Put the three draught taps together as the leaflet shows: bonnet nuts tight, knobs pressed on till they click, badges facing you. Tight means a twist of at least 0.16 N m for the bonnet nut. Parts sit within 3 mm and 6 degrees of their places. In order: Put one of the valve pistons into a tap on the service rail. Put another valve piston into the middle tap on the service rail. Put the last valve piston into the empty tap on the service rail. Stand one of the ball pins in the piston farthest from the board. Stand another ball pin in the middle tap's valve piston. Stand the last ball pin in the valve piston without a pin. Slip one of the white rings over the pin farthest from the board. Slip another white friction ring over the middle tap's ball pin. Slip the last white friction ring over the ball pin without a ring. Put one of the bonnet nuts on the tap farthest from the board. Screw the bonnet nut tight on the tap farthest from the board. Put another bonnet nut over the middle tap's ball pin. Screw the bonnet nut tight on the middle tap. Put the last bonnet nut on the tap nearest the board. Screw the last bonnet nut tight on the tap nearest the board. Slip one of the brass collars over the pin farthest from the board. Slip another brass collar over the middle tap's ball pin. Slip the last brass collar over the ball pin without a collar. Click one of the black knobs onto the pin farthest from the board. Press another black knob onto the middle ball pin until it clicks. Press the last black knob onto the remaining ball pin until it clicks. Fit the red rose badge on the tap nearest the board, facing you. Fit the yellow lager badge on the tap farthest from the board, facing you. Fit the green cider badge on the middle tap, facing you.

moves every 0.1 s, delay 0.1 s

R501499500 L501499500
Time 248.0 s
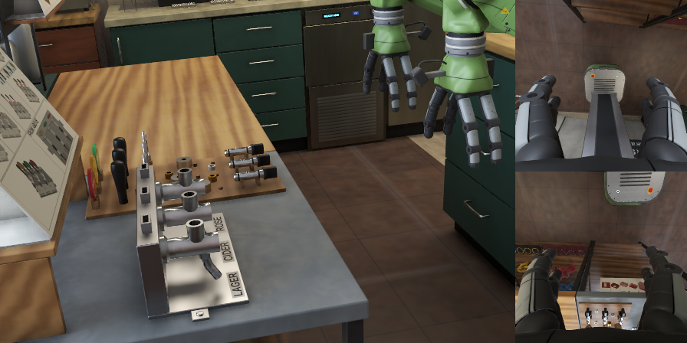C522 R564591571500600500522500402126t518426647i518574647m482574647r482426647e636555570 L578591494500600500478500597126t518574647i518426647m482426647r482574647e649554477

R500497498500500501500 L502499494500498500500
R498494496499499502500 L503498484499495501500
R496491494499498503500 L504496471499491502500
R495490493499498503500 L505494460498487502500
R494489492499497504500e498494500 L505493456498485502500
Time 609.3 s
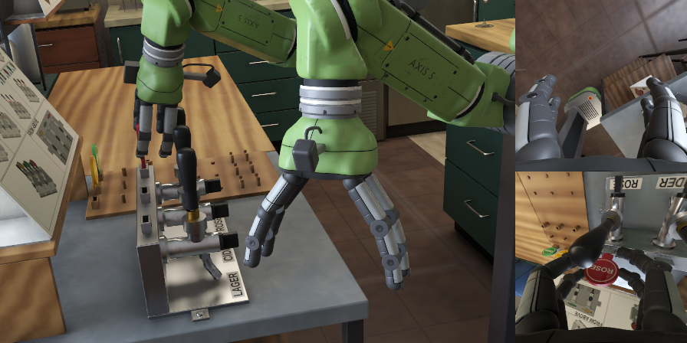C522 R452578490471591529516534408046t519469646i518531646m482534647r482467647e530549513 L513581390492598482408500539126t518574647i518426647m482426647r482574647e576555437

Rm500475493
R501500501r500524493
R501504501m500474493
R501507501t500496500i500504500m500477494r500521494
R501505501t500491500i500509500m500483495r500515495
Rt500486500i500514500m500490497r500508497
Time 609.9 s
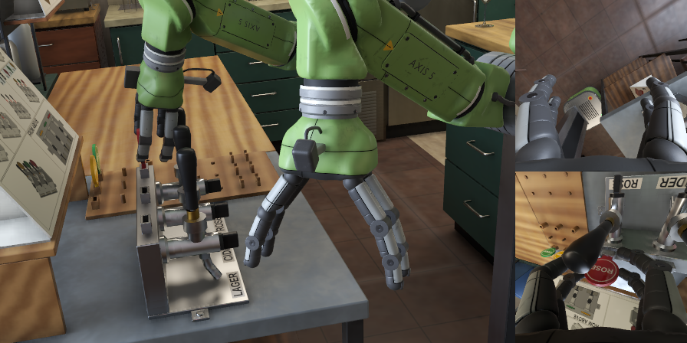C522 R452580490471591529516535408050t519467646i518533646m482534647r482467647e530550513 L512581390492598482408500539126t518574647i518426647m482426647r482574647e576555437

Rm500493498r500506498
Rm500496499r500504499
Rm500498499r500502499
Rm500500499r500500499
Rm500502500r500498500
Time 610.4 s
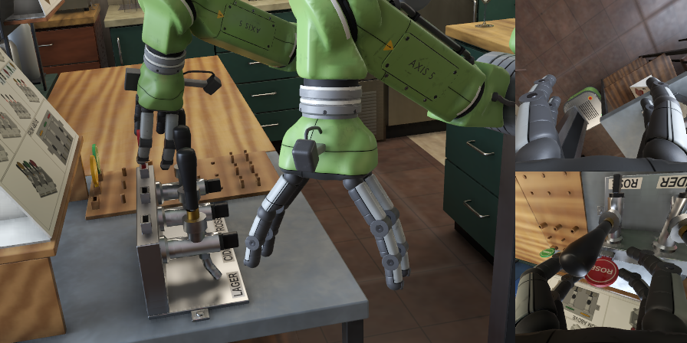C522 R452580490471591529516534408075t519455646i518545646m482534646r482465646e530550513 L512581390492598482408500539126t518574647i518426647m482426647r482574647e576555437

Rm500504501r500497501
Rm500505501r500495501
Rm500508501r500492501
Rm500508500r500493500
Rr500495500
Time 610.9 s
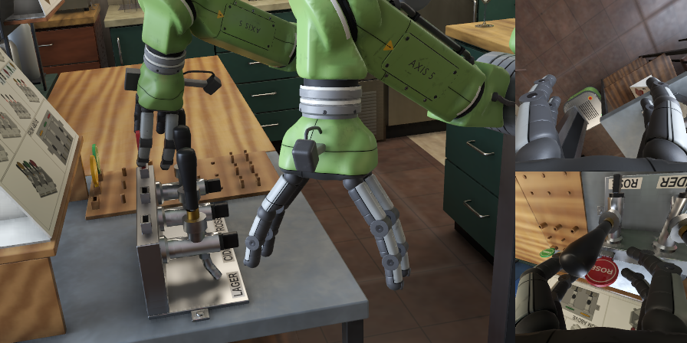C522 R452580490471591529516534408075t519454646i518545646m482543647r482457647e530550513 L512581390492598482408500539126t518574647i518426647m482426647r482574647e576555437

hold
hold
hold
R502490501
R501479501
R500467502
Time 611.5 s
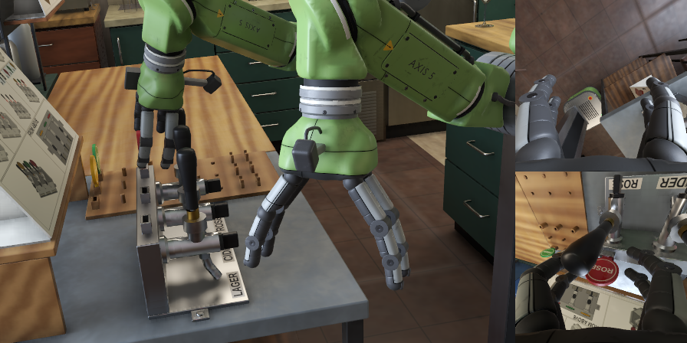C522 R453578490471591529516534408075t519454646i518545646m482546646r482454646e529548513 L512581390492598482408500539126t518574647i518426647m482426647r482574647e576555437

R499459504t500503500i500497500m500497500r500503500
R493459513t500505500i500495500m500495500r500505500
R486467523t500505500i500495500m500495500r500505500
R480489532t500504500i500494500m500494500r500506500
R476510537501500500500t500514498i500480497m500480497r500520497
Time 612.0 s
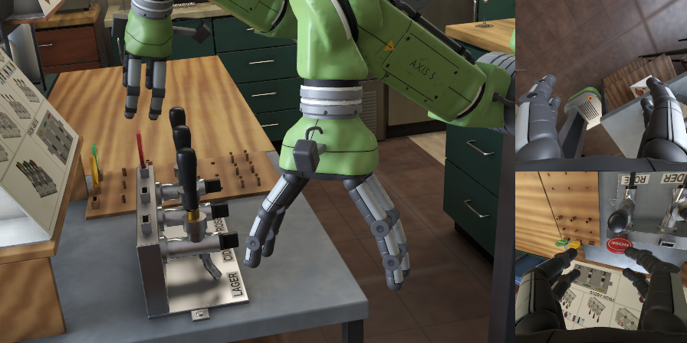C522 R448559497471591529517534408066t519459646i518541646m482541646r482459646e523539515 L513581390492598482408500539126t518574647i518426647m482426647r482574647e576555437

R475522538t500504500i500495500m500495500r500505500
R476526537t500497501i500505501m500505501r500495501
R477527536t500493501
R477527535
R477528535501500502500
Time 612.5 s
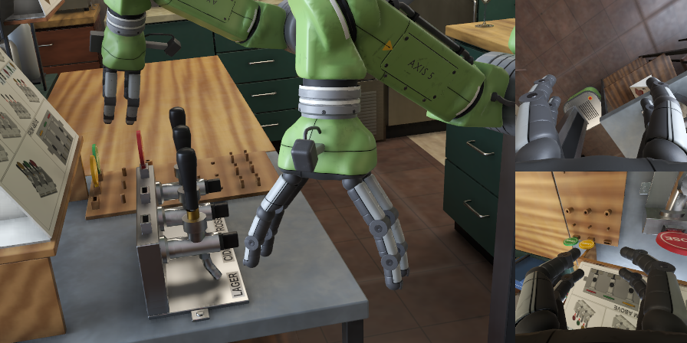C522 R433572517472591530517535408061t519461647i518538647m482539647r482462647e517545523 L512581391492598482408500539126t518574647i518426647m482426647r482574647e576555437

R478528535
R477528536
R478528534
R482531528
R487533520
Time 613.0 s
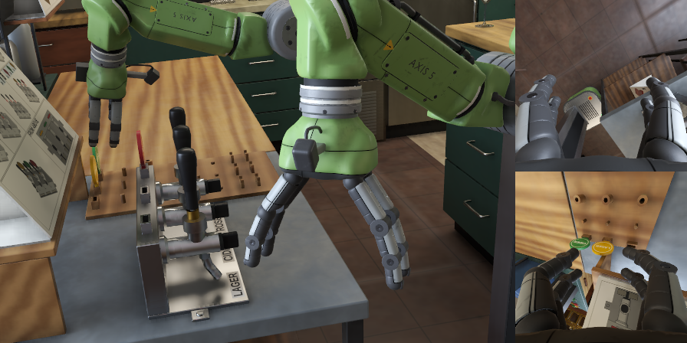C522 R420588535472591531516536408063t519461647i518539647m482540647r482461647e512545531 L512581391492598482408500539126t518574647i518426647m482426647r482574647e576555437

R494527510
R499517503
R501508500
hold
hold
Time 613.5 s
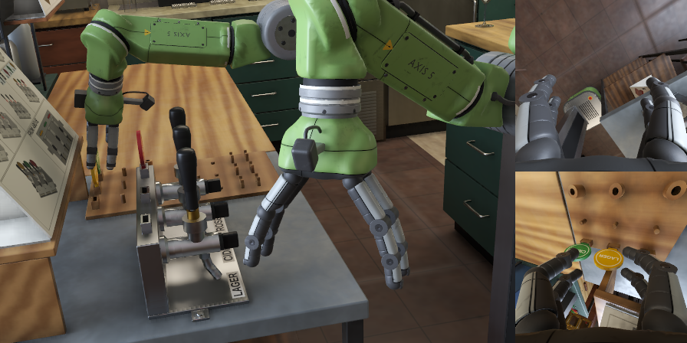C522 R417599539471591531516536408063t519461647i518539647m482540647r482461647e512546533 L512581391492598482408500539126t518574647i518426647m482426647r482574647e576555437

R501500500
R501501500
R501509500
R502517499499500500500
R501518499
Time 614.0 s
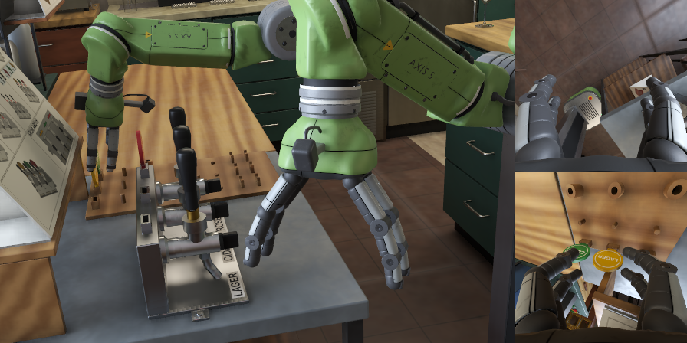C522 R417602539471591530516536408063t519461647i518539647m482540647r482461647e512546533 L512581391492598482408500539126t518574647i518426647m482426647r482574647e576555437

R501515500
R501508500
R502503501
hold
Rt500503500i500497500m500497500r500503500
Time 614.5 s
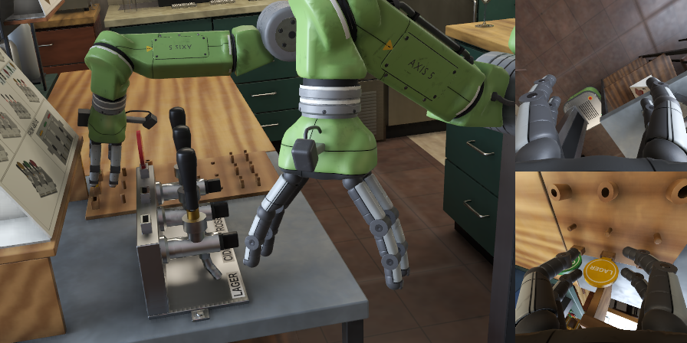C522 R417608539471591530516535408063t519461647i518539647m482540647r482461647e512547533 L512581391492598482408500539126t518574647i518426647m482426647r482574647e576555437

Rt500505500i500495500m500495500r500505500
Rt500505500i500495500
R501499500t500505500i500495500m500495500r500505500
Ri500496499m500496499r500505499
Rt500512497i500482495m500481495r500519495
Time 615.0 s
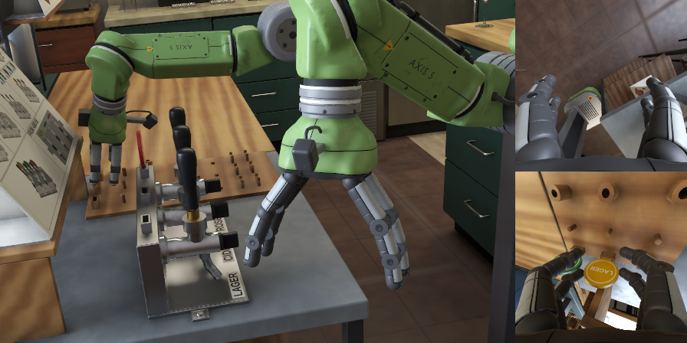C522 R417608539471591530516535408051t519467647i518534647m482535647r482465647e512547533 L512581391492598482408500539126t518574647i518426647m482426647r482574647e576555437

Rt500521493i500469489m500466489r500534489
Rt500521493i500470489m500464487r500536487
Rt500490503i500514504m500497500r500503500
Ri500525509m500497501
Rm500496500
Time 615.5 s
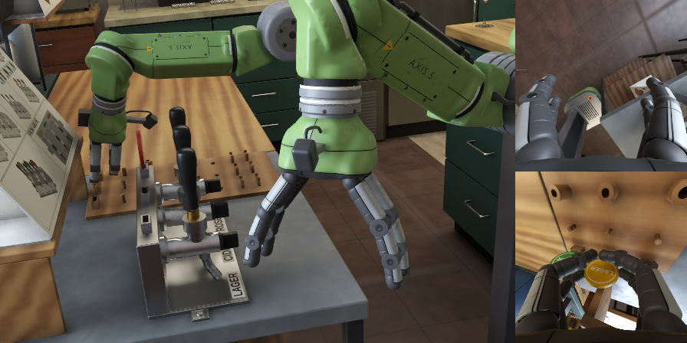C522 R417608539471591530516535408021t519478644i518516643m482535646r482466646e512547533 L512581391492598482408500539126t518574647i518426647m482426647r482574647e576555437

Rm500494500r500505500
Rm500493499r500506500
Rm500493499
R502494500m500492499r500507499
R502488500r500508499
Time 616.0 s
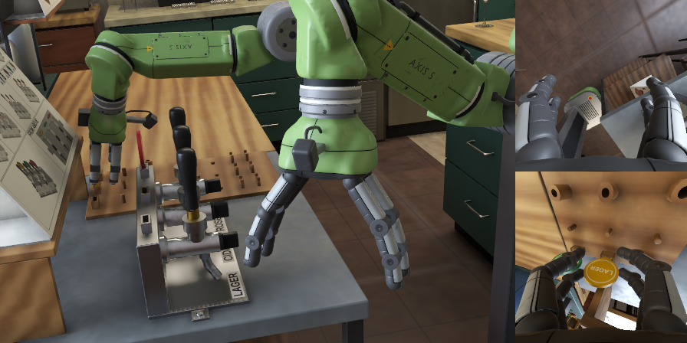C522 R417608539471591530516535408046t519469646i518531647m482534647r482465647e512547533 L512581391492598482408500539126t518574647i518426647m482426647r482574647e576555437

R501486501m500491499r500509499
R501487501r500510499
R501492500m500490499
Rr500511498
Rm500489498
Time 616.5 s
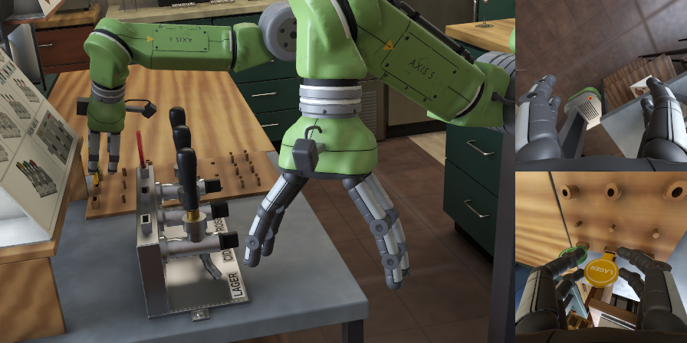C522 R417602539471591530516535408046t519469646i518531647m482534647r482466647e512546533 L513581391492598482408500539126t518574647i518426647m482426647r482574647e576555437

Rm500488498r500512498
R501497500
R502488499m500487498r500512498
R504478495m500487497r500513497
R509471483m500486497
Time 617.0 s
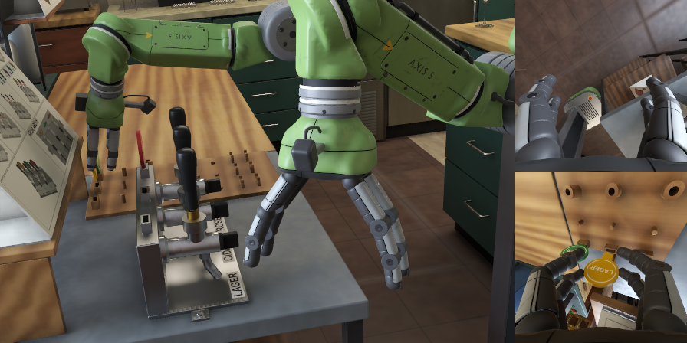C522 R418597538471591530516535408046t519469646i518531647m482534647r482466647e512546532 L512581391492598482408500539126t518574647i518426647m482426647r482574647e576555437

R514468471r500514497
R518470462m500485497
R519474457r500515497
R520475455m500484496
R520475455r500516496
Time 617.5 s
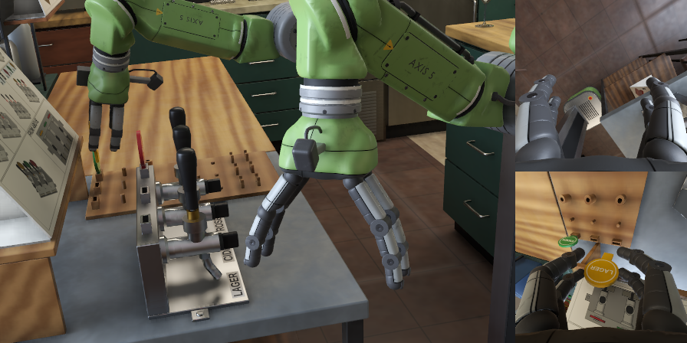C522 R427582517470591530516535408046t519469646i518531647m482534647r482466647e516546523 L513581391492598482408500539126t518574647i518426647m482426647r482574647e576555437

R520475456m500483496
R520475456r500517496
R520475456
R520475455m500482496r500518496
R521475455
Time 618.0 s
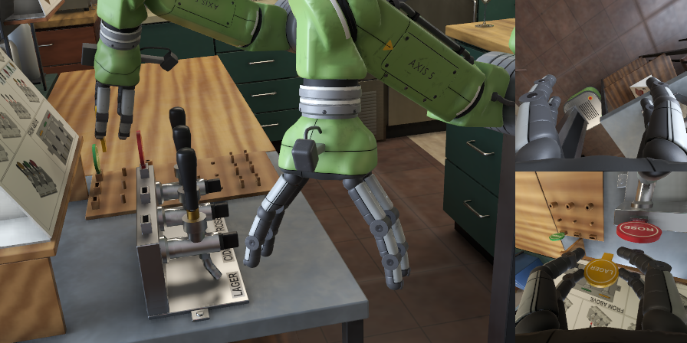C522 R438569493470591530516536408046t519469646i518531647m482534647r482466647e519540511 L512581391492598482408500539126t518574647i518426647m482426647r482574647e576555437

R521475456499500500500m500481495r500519496
R520475456
R520475457
R520475457m500480495r500520495
R520475457
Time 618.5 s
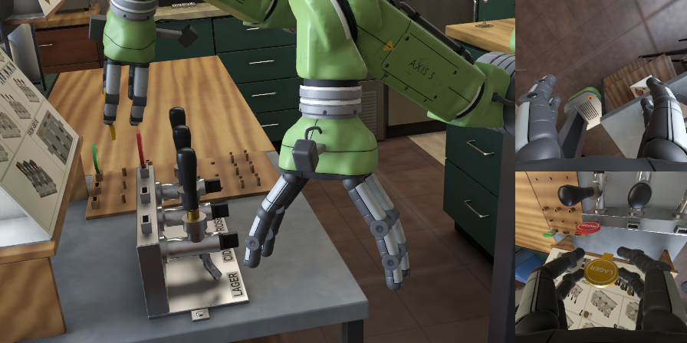C522 R448557470470591529516535408046t519469646i518531647m482533647r482466647e521531500 L513581390492598482408500539126t518574647i518426647m482426647r482574647e576555437

R521477457r500521495
R521480457m500479495
R519494459r500522495e507474477 Le499501499
R517510463e507486480
R512526476m500478494r500523494
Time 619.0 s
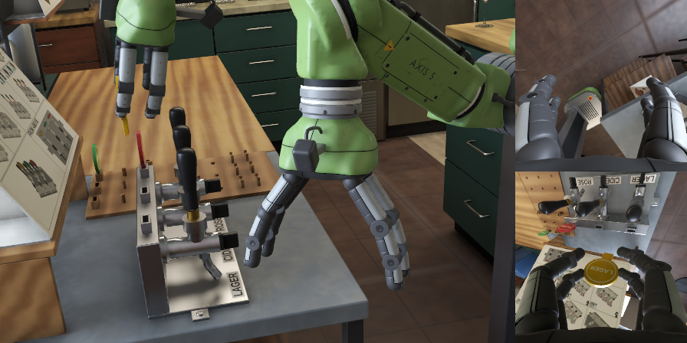C522 R460550444470591530516536408046t519469646i518531647m482533647r482466647e525515483 L513581390492598482408500539126t518574647i518426647m482426647r482574647e576555437

R506538489
R502541498m500477494
R501538502r500524494
R501527502
R501515502m500476494r500525494
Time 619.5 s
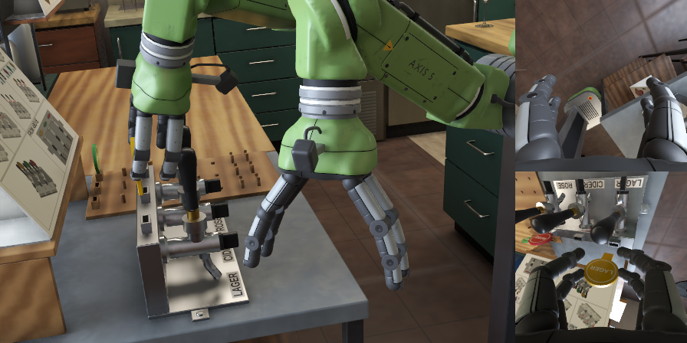C522 R461570441471591530516535408046t519469646i518531647m482533647r482466647e527525483 L512581391492598482408500539126t518574647i518426647m482426647r482574647e576555437

R502506501
Rr500525493
R501499502m500475493r500526493
hold
Rm500474493
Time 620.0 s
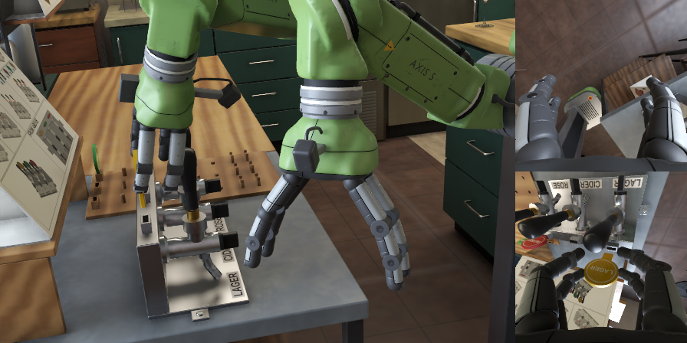C522 R461571441470591529516535408046t519469646i518531647m482533647r482467647e527526483 L513581390492598482408500539126t518574647i518426647m482426647r482574647e576555437

Rr500527493
hold
R501499502m500473493r500528492
hold
Rm500473492
Rm500472492r500529492
hold
R502502502
R502507502m500471492r500529491
R501510502499500499500m500471491r500530491
R501510502m500470491
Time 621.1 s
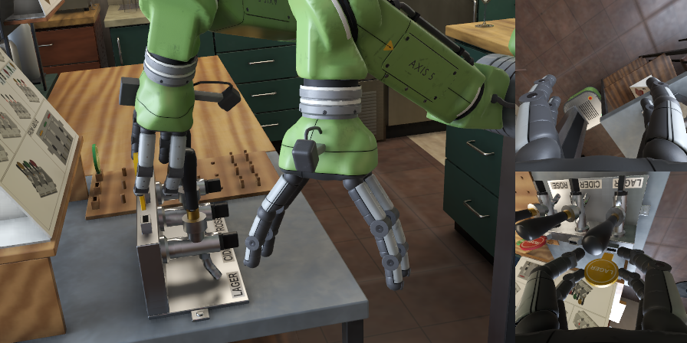C522 R461574441471591529516535408046t519469646i518531647m482533647r482467647e527527484 L513581390492598482408500539126t518574647i518426647m482426647r482574647e576555437

R501509502
R501507502
R501504501m500469491r500531491
Rr500531490
Rm500469490
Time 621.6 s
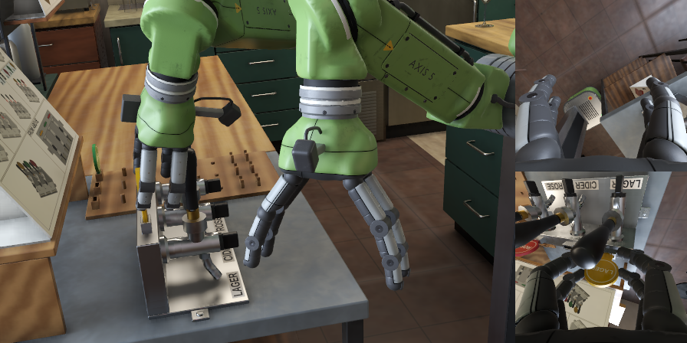C522 R461578441471591529516534407046t519469646i518531647m482533647r482467647e527528484 L512581390492598482408500539126t518574647i518426647m482426647r482574647e576555437

Rm500468490r500532490
hold
R501502502
R501507502m500467490
R501507502t500494500i500506500m500473492r500527492
Rt500488500i500512500m500479494r500521494
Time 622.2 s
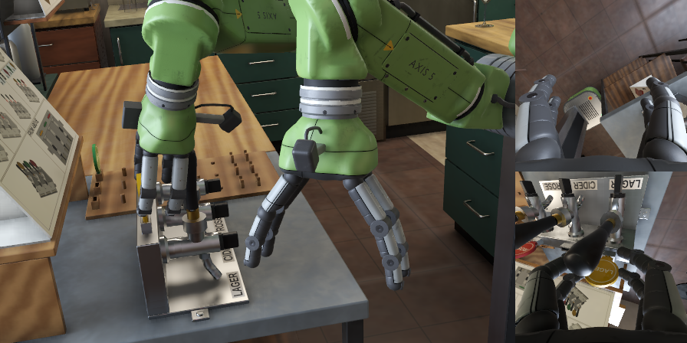C522 R461581441471591528516534407049t519468647i518532647m482533647r482467647e527529484 L512581390492598482408500539126t518574647i518426647m482426647r482574647e576555437

Rt500486500i500514499m500484495r500515495
Ri500509500m500486496r500513496
Ri500505500m500489497r500511497
Rm500491498r500509498
Rm500493499r500507499
Rm500495499r500505499
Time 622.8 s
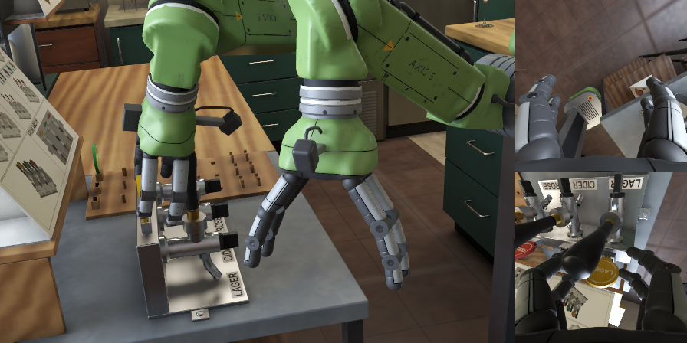C522 R461581441471591528516534407076t519454647i518546647m482535646r482465646e527529484 L512581390492598482408500539126t518574647i518426647m482426647r482574647e576555437

Rm500497499r500502499
Rm500499500r500501500
Rm500501500r500498500
Rm500503500r500497500
Rm500505500r500495500
Rm500508501r500493501
Rm500508501r500492501
hold
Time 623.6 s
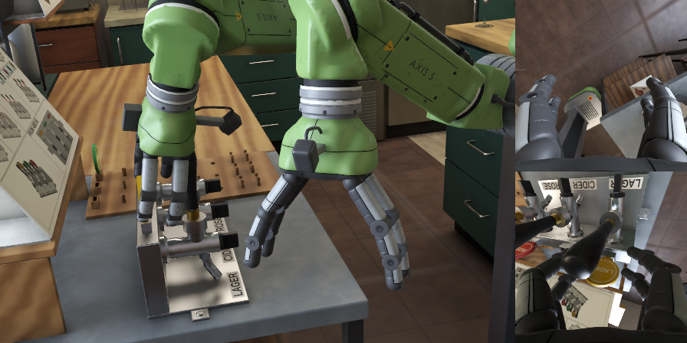C522 R461581441471591528516534407076t519454647i518546647m482543647r482457647e527529484 L512581390492598482408500539126t518574647i518426647m482426647r482574647e576555437

Rm500503500
hold
hold
hold
hold
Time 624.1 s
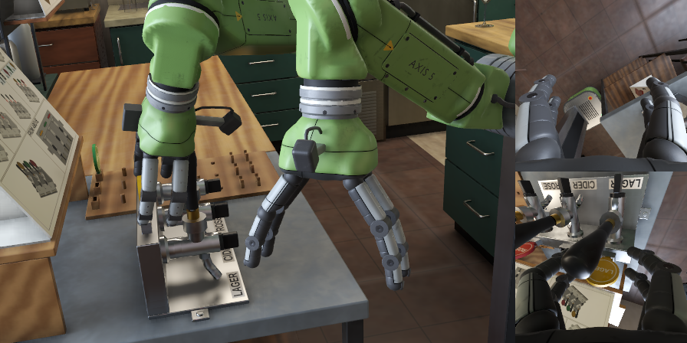C522 R461581441471591528516534407076t519454647i518546647m482546647r482454647e527529484 L512581390492598482408500539126t518574647i518426647m482426647r482574647e576555437

hold
hold
hold
hold
R502490501
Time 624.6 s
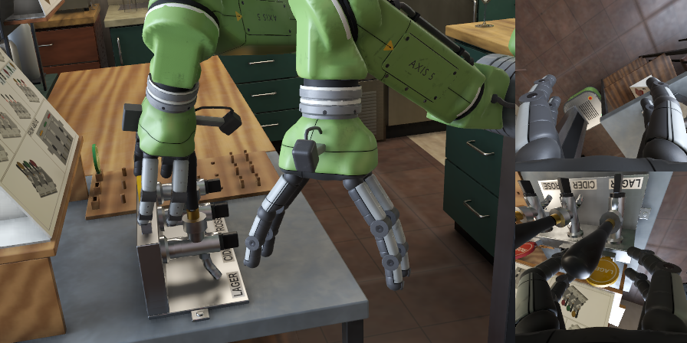C522 R461581441471591528516534407076t519454647i518546647m482546647r482454647e527529484 L512581390492598482408500539126t518574647i518426647m482426647r482574647e576555437

R502479501
R501465501
R501455502
R500450504
R499449508t500503500i500498500m500497500r500503500
